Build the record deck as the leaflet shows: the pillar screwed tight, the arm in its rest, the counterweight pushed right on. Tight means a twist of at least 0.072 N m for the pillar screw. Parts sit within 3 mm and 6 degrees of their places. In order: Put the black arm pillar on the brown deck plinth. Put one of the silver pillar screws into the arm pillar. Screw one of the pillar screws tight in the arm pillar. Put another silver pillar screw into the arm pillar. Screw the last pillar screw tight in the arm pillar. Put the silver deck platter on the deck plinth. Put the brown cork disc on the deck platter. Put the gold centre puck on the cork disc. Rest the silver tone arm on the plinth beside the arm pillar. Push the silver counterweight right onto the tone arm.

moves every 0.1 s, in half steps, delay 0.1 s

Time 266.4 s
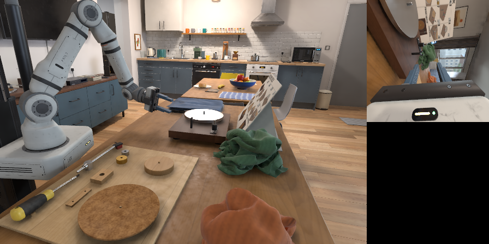C520 R490574492586520454517402490046e406480492

R477494393500530500500
R477496393501532502504
R474498393500532500500
R474500395499530498500
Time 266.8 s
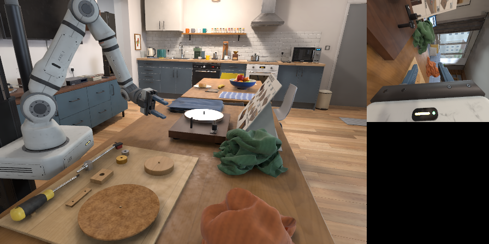C520 R485573470575521437516402487053e407477485

R472502397499530498500
R472502397500530500505
R472502397498530501500
R471500398497530500503
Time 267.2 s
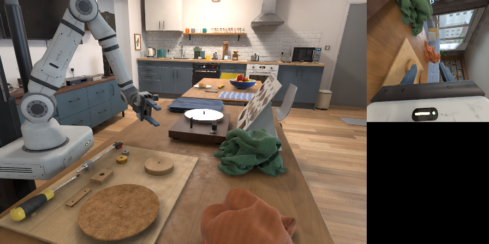C520 R478573445558520421512402484058e410476476

R472502399499530498500
R475504400499528498503
R475506400497528500500
R472506399498530501503
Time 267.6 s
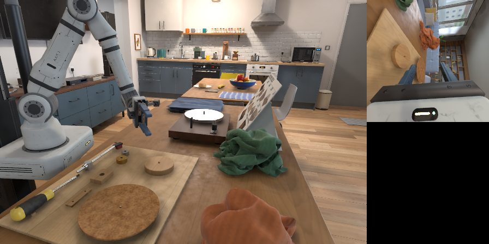C520 R474574426543518411508402483064e413477470

R472506399500530500500
R474508398499530498503
R475510400499530498500
R476514402497530500500
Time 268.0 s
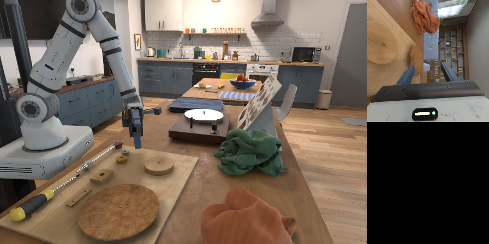C520 R468575405523518404504402483070e418479460

R481524405497520500500
R487540413497510500500
R493554439497506500500
R494558465
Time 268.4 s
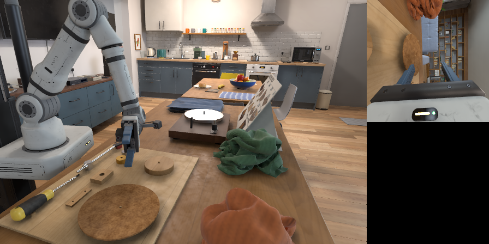C520 R464583385509516402501401484070e428486447

R501550487
R501536494
R500518500500500500500
hold
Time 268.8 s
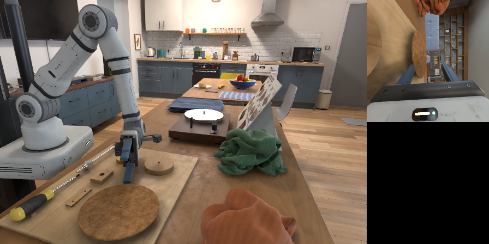C520 R464591383509515402501401485070e434492445

R500500503
hold
hold
hold
R499500498
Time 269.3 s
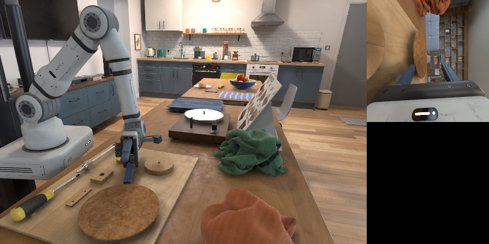C520 R464591383509515402501401485070e435492445

R500504497
R501508494
R500508493
R499506491
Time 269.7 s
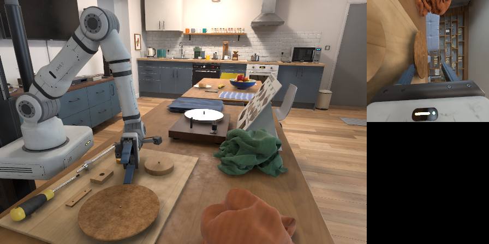C520 R464593382509515402501401485070e436493444

R499504488
R500504490
R500504490
R502502489
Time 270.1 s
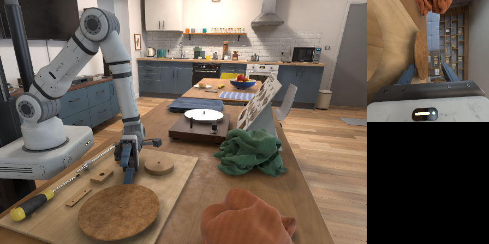C520 R464593380509515402501401485070e436494443

R501502487
R501502487
R502500489
R502500489
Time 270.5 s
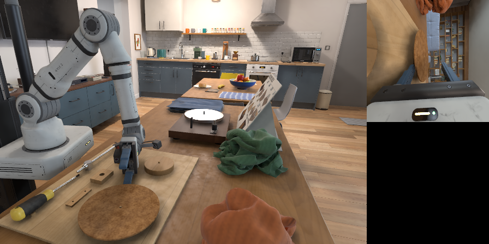C520 R464594378509515402501401485070e437495441

R502500489
R500500490
R500500490
R500500490
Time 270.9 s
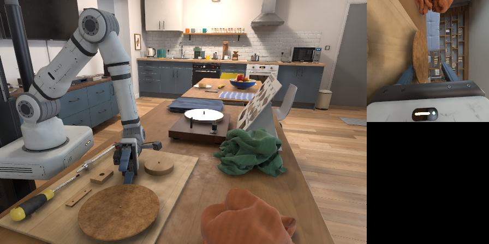C520 R465594376509515402501401485070e436495439

R501500492
hold
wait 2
R500498500
R500494500
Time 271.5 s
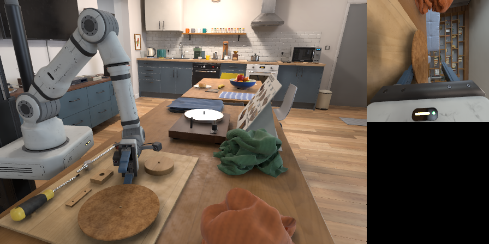C520 R465594374509515402501401485070e436495438

R500492500
R500492500
R500490500
R499488498
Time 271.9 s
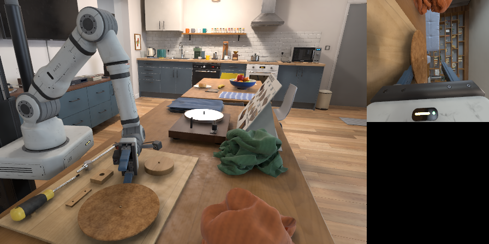C520 R465593374509515402501401485070e435494438

R499486498
R499486498
R500486500
R500486500
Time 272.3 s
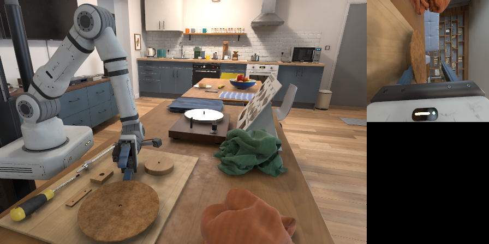C520 R465590374509515402501401485070e433492439

R500486497502500499500
R500486497504500499500
R500490497
R499494498504500502484
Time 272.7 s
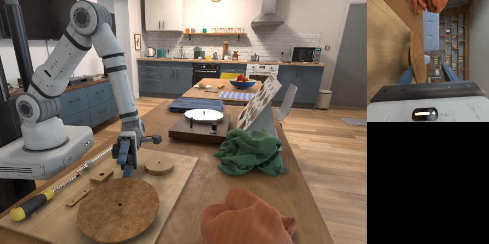C520 R465587374509517402501401483070e430489439

R500500500503500500500
R500504500502500499475
R501510502
R501510502500500500481
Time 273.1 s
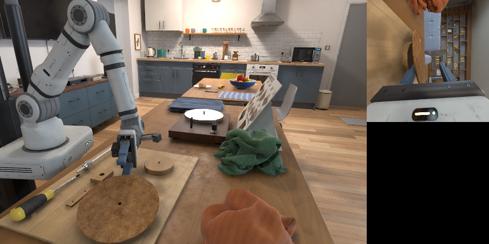C520 R465587374509519402501402481056e429488439

R500508503
R498508501500500500491
R498510501
R498510501500500500492
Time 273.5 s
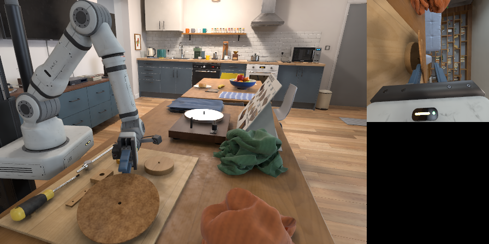C520 R465589374509519402501402481029e431490439

R500510503
R500508503500500500491
R501508502
R501510502500500500488
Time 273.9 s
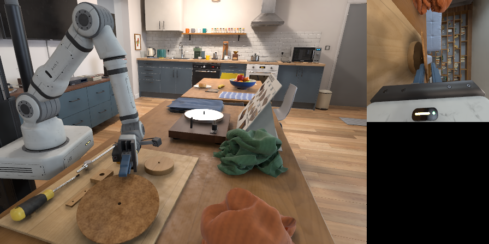C520 R465591374509519402501402481012e433492439

R500510503
R500510503
R498508501
R500506500
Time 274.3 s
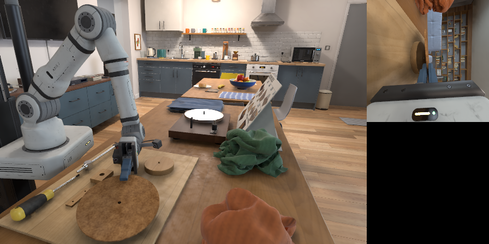C520 R465593375509519402501402481003e434493439

R500504500
R498504501
hold
R500502500
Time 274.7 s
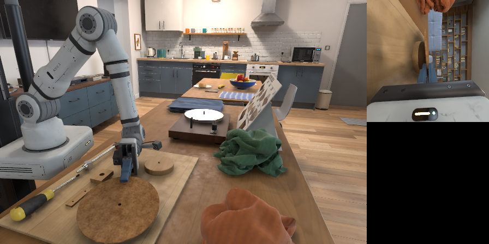C520 R465594375509519402501402481003e435494438

hold
R500500500
hold
hold
hold
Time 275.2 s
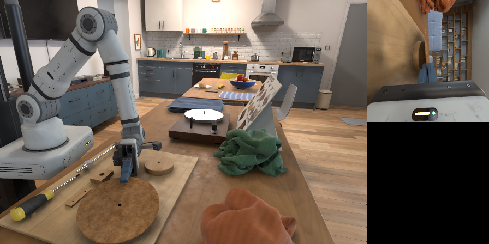C520 R465595375509519402501402481003e435494438

R500482500498500501500
R501464502496500501500
R504442509493496497500
R510432520490490497500
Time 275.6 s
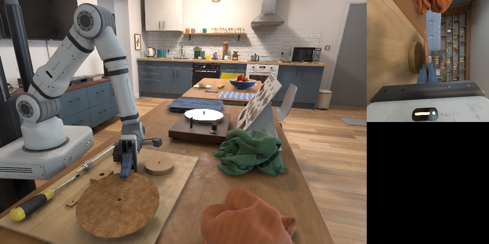C520 R465590375509517402502401483003e433492439

R518434542492486499500
R523446560492482499500
R530460572492482499500
R531470577492482499500
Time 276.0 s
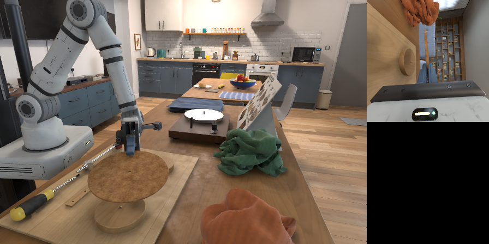C520 R469578385520511403502401489003e426484446

R531480581494480499500
R531486584497478500500
R526490585499476498500
R526492585499476498500
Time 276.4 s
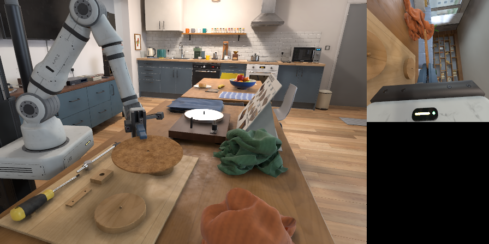C520 R476573404536508407503400493003e422481458

R526492587499478498500
R524492588500478500500
R523494587498478501500
R522494585497478500500
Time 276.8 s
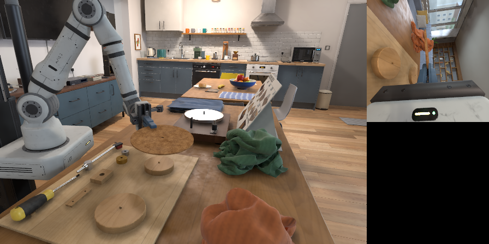C520 R480572421549507413503400493003e420481465

R523496587499478498500
R523496587500478500500
R521494588500478500500
R521496588499478498500
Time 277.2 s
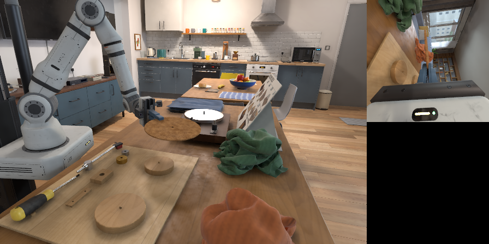C520 R485571439562506422504400495003e418480473

R523496590499478498500
R524498588499478498500
R526498587500478500500
R526498587500476500500
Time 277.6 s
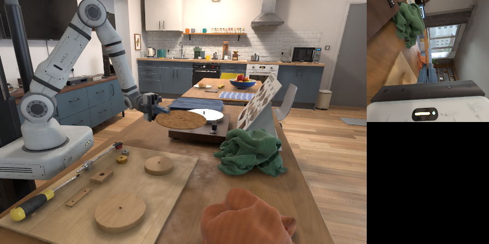C520 R490571457573505432504400496003e416481481

R528498586499476498500
R528500586497476500500
R530502587498476501500
R533500587500474500500
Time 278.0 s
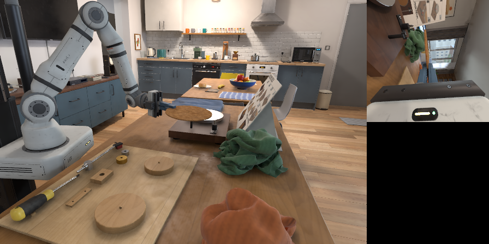C520 R496571476584505445504400498003e415482487

R535502586502474499500
R535504586500476500500
R535506586500476500500
R535506586500474500500
